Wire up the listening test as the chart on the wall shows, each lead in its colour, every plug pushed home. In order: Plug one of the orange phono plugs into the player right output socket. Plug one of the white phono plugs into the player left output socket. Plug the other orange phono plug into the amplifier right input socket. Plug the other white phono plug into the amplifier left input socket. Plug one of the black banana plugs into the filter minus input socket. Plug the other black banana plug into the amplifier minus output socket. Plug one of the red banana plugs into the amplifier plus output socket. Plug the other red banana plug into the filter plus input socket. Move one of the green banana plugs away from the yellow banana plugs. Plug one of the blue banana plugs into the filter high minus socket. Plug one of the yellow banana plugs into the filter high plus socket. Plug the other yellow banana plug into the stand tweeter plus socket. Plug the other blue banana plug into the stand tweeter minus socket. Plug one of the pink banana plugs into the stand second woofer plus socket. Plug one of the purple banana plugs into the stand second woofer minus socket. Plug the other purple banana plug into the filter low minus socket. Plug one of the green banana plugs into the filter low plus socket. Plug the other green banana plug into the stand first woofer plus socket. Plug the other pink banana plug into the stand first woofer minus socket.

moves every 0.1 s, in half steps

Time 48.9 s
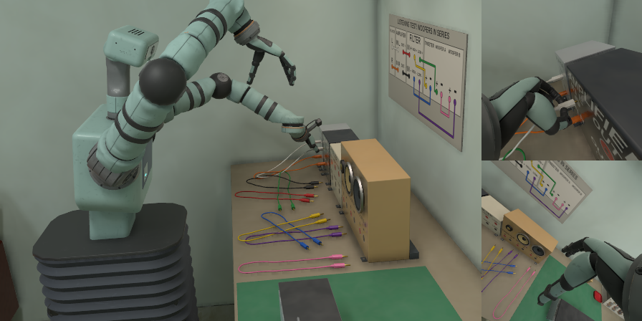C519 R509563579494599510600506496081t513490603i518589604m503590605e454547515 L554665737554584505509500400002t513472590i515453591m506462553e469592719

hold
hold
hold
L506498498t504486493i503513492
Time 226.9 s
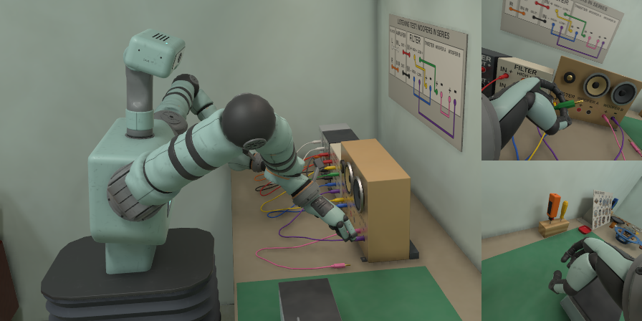C519 R542641521538589526547506412012t514523590i514556592m505537562e495559474 L524653649545538419411517458002t513471590i519453592m506462553e442586695

L518500471504462502500t504489494i499509494
L518504471504462502500t504488494i499511494
L519506472504460502500e562520492
L521508471504460505500i498510494
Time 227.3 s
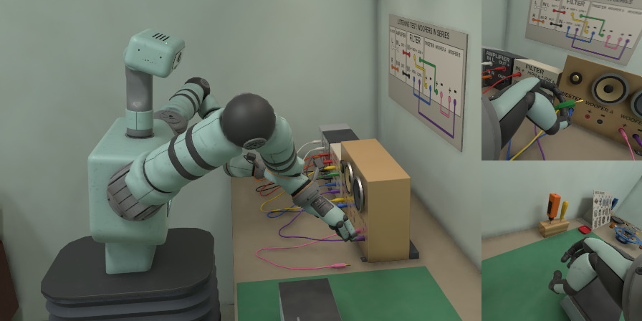C519 R542641521538589526547506412012t514523590i514556592m505537562e495559474 L529655643567542439428517432002t514472590i518453592m506462553e451589694

L521510471505462506500
L521512471508462507500
L519512470506462508500
L521514468506462508500
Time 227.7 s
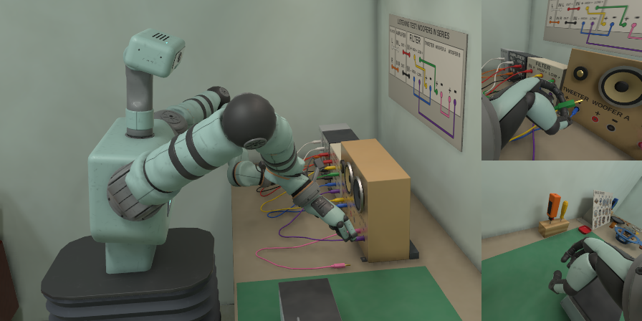C519 R542641521538589526547506412012t514523590i514556592m505537562e495559474 L534659637578549461449515415002t514472590i518453592m506462553e467597690

L524516469506462508500
L524518469505462509500
L524520469504464512500e565558447
L527524469504464515500e560556443
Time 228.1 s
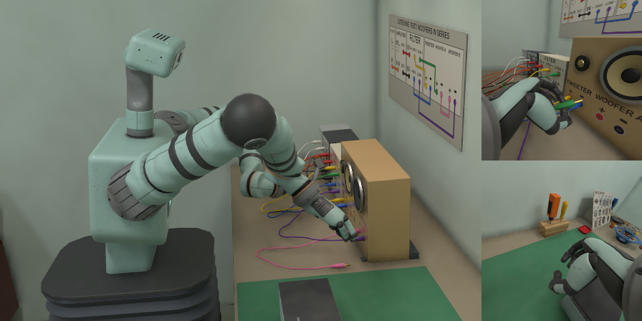C519 R542641521538589526547506412012t514523590i514556592m505537562e495559474 L539665632580558485472515405002t514472590i518453592m506462553e482610680

L528526471504464515500e556552438
L529530469502466516500e551546435
L531532471501468517500
L530534474501472517500
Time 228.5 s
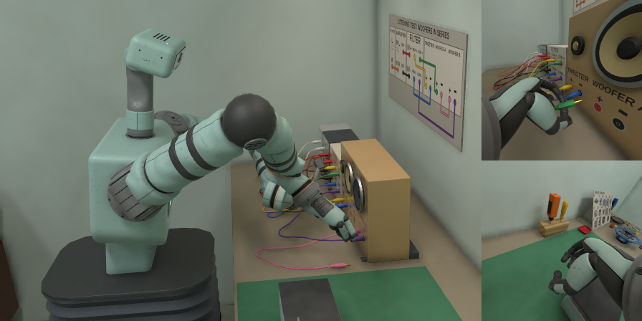C519 R542641521538589526547506412012t514523590i514556592m505537562e495559474 L546673626573568505494514401002t514472590i518453592m506462553e493620666

L530534479501478517500
L526524487500486513500
L522516493499492506500
L510506497
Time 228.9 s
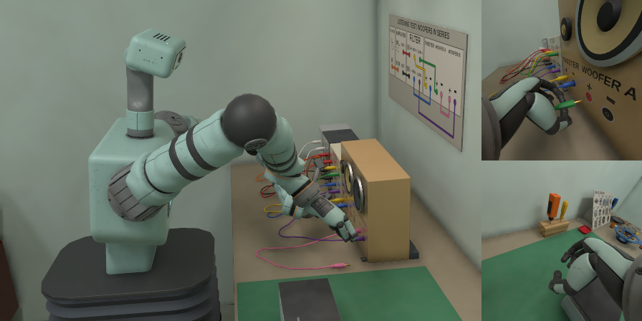C519 R542641521538589526547506412012t514523590i514556592m505537562e495559474 L552679624567574513503514401002t514472590i518453592m506462553e497625657

Lt504489494i499510494
L497496500t503493496i498506496
Lt503494497i498504497
hold
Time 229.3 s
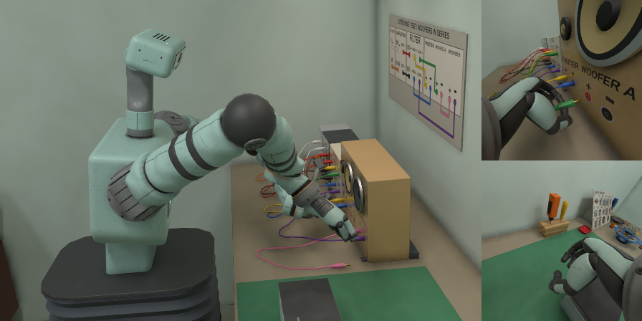C519 R542641521538589526547506412012t514523590i514556592m505537562e495559474 L552679624567573512503514401003t515472590i515452592m506462553e497625657

Lt502495498i500505498
hold
L498498501
hold
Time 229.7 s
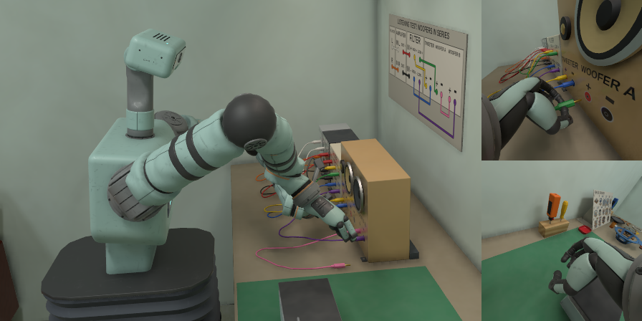C519 R542641521538589526547506412012t514523590i514556592m505537562e495559474 L552680624567573512503514401003t515471589i515451592m506462553e497625657

hold
hold
hold
Lt500495498i501506496
L501496502
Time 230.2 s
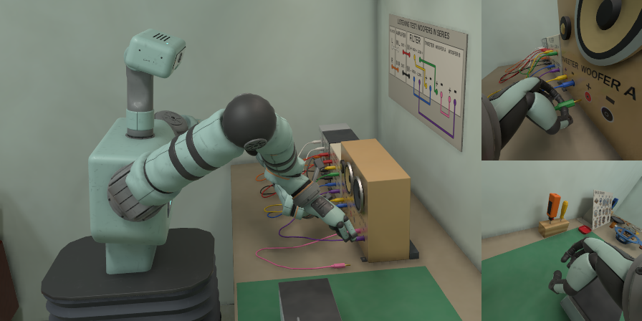C519 R542641521538589526547506412012t514523590i514556592m505537562e495559474 L552680624567573512503514401003t515471589i515452592m506462553e497625657

L511498504
L517500505
L512498503
L506496501
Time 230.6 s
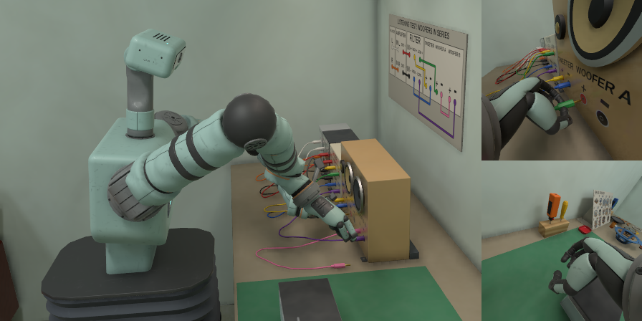C519 R542641521538589526547506412012t514523590i514556592m505537562e495559474 L555680625567574512503514401003t514471589i515452592m506462553e498625657

L504496499
L504496499
L504496499
L504494499500496503500
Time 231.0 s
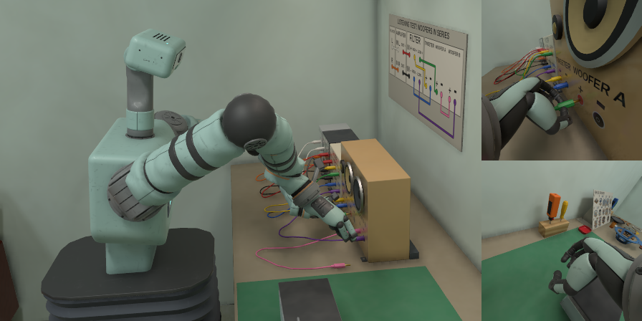C519 R542641521538589526547506412012t514523590i514556592m505537562e495559474 L557680625566574512503514401003t514471589i515452592m506462553e498624656

L506492498500492510500
L506492495499492511500t500496499i501507497
L508494497499494506500t501495498i502508496
Lt501494498i502509495
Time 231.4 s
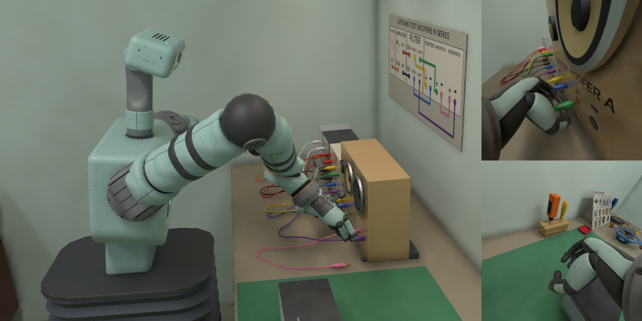C519 R542641521538589526547506412012t514523590i514556592m505537562e495559474 L558679625561577516507514401002t513471589i516452592m506462553e500624654

L504498499t502492497i502510494
Lt502491497i502511494
Lt502490495i502512493
Lt502489495
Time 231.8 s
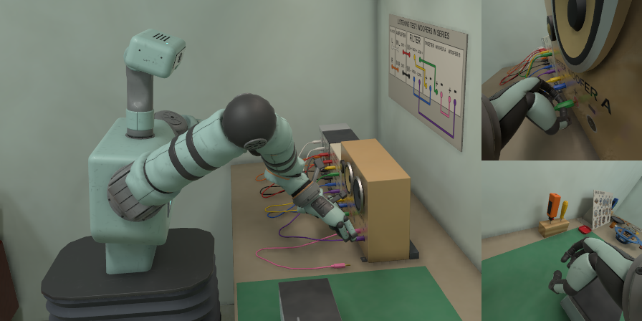C519 R542641521538589526547506412012t514523590i514556592m505537562e495559474 L558679625561577516507514401002t513471589i515452591m506462553e500624653

L500496500t503484491i504517489
L504498499t503481490i504519487
L509498498t503481489i504519486
L510498497t504481489
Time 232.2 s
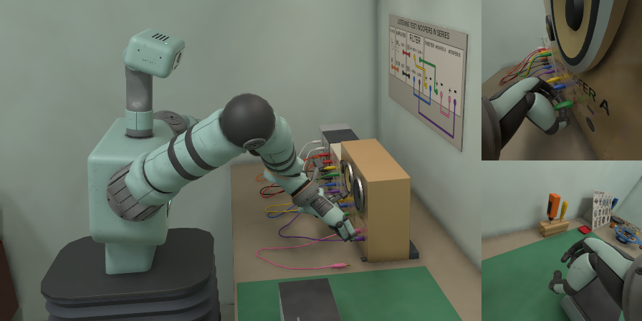C519 R542641521538589526547506412012t514523590i514556592m505537562e495559474 L559680625561578516508514401001t512470589i516452591m506462553e500624653

L513498497
L516498498
L519498498
L519498498
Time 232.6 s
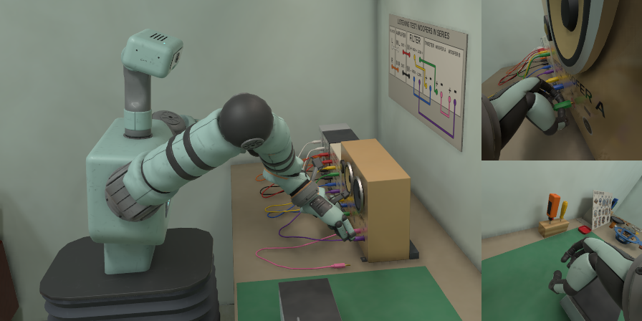C519 R542641521538589526547506412012t514523590i514556592m505537562e495559474 L560680625561578516508514401000t510470588i516452591m506462553e500624652

L519498498
hold
hold
hold
L504496499t504491496i502511494
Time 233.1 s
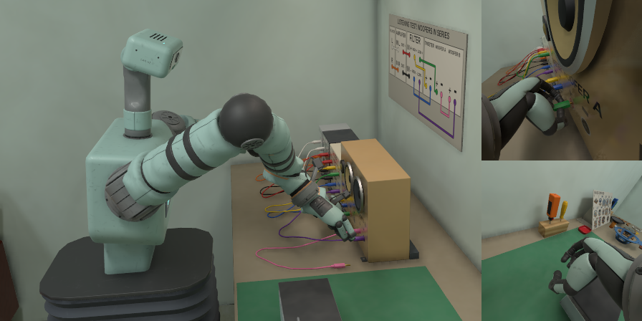C519 R542641521538589526547506412012t514523590i514556592m505537562e495559474 L561680625561578516508514401000t509469588i516452591m506462553e500624652

L497496500t500501500i500501500
L497498500i500499500
L494498499t500501500i500499500
L484496500t500502500i500498500
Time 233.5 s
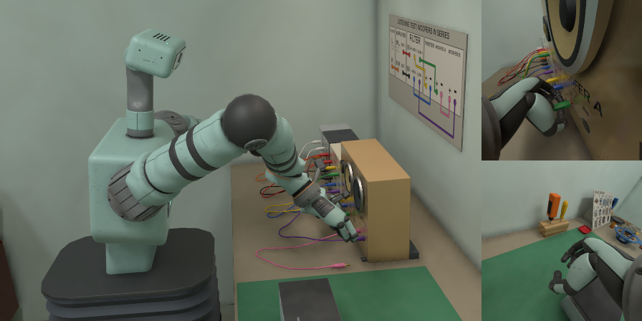C519 R543641520538589526547506412012t514523590i514556592m505537562e495559474 L560680625561577516508514401003t508471588i516450592m506462553e500624653

L476496501t500503500i500498500
L470496501t502507501i499494499m500501504
L470496501t504506502i499494500m500500505
L482496499t505503502i499496500m500500505
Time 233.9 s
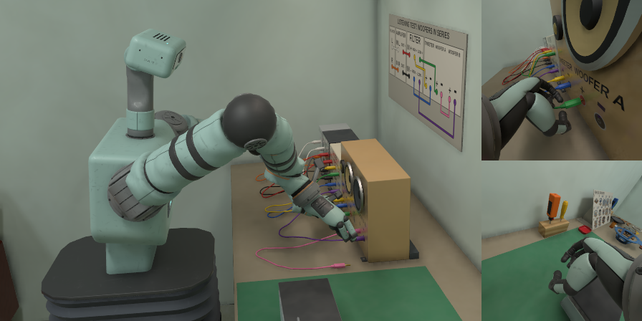C519 R542641521538589526547506412012t514523590i514556592m505537562e495559474 L555679625561577515507514401011t510477589i515445591m506462555e499624655

Lm500500505
hold
Lt501498500i500503500m500501504
Lt501495500i500505500
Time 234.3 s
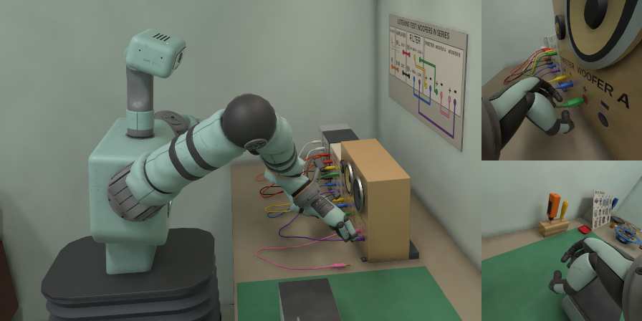C519 R542641521538589526547506412012t514523590i514556592m505537562e495559474 L554679625561578516507514401012t514477590i514444591m506463561e499624655

hold
Li501505500
Li501505500
Li500505500
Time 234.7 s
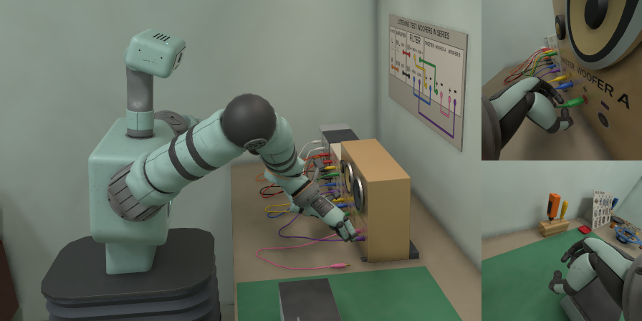C519 R542641521538589526547506412012t514523590i514556592m505537562e495559474 L554679625561578516507514401004t514473590i515450592m506463562e499624655

Lt500499500i500505500
Lt500498500i500505500
Lt500497501i500505500
Lt500496500i500499500
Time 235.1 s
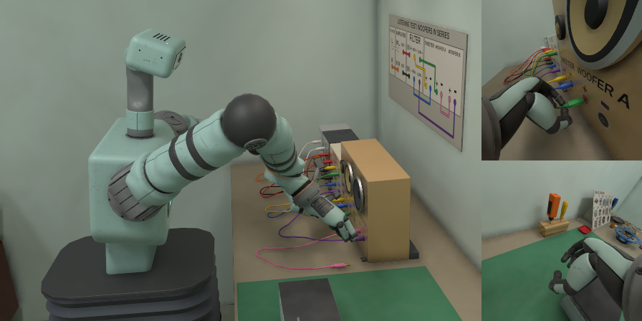C519 R542641521538589526547506412012t514523590i514556592m505537562e495559474 L554679625561578516507514401000t514471590i516455592m506463562e499624655

Lt500498500
L502496499t501497498i501505497
L506496501t501494497i502509496m500500497
L508496501t501492495i502512494
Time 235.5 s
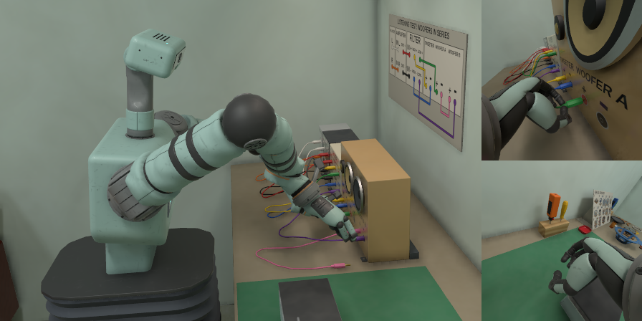C519 R542641521538589526547506412012t514523590i514556592m505537562e495559474 L555679625561578516507514401000t514469590i516455592m506463562e499624655

L510496500
L514496499m500500497
L516498498
L519498498m500500497
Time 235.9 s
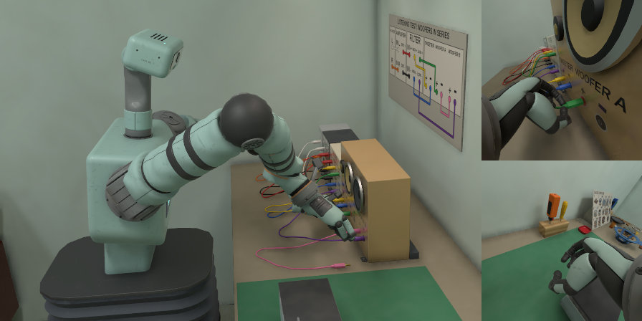C519 R542641521538589526547506412012t514523590i514556592m505537562e495559474 L556679625561577516508514401000t514470590i517456592m506463558e499624654

L514498499
L513496500m500500497
hold
hold
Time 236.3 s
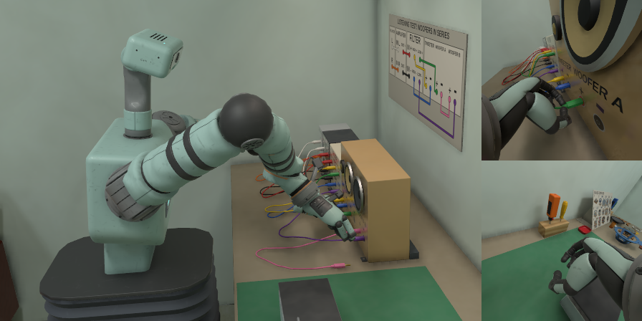C519 R542641521538589526547506412012t514523590i514556592m505537562e495559474 L556679625561578515508514401000t513470590i517456591m506463555e499624654

L504496499t502491496i501509495m500500498
L497496500t502495497i500505497m500500501
L497496500t501502499i499495499m500500505
L496494498t501507501i498489500
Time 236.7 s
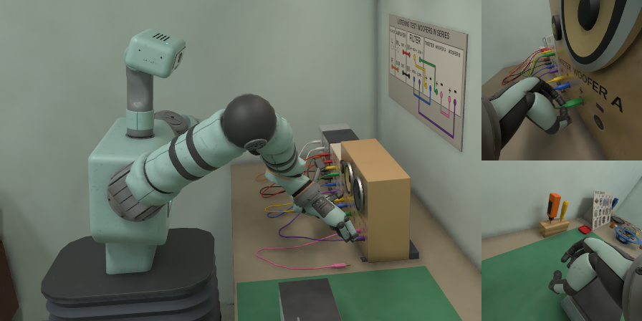C519 R543641521538589526547506412012t514523590i514556592m505537562e495559474 L556679625561578515507514401000t514470589i516455591m506463555e499624655

L492482496t501508503i499487501
L488466494497502502500t500507501i499491501
L485444487495506507500t500503500m499500504
L483426478493508511500
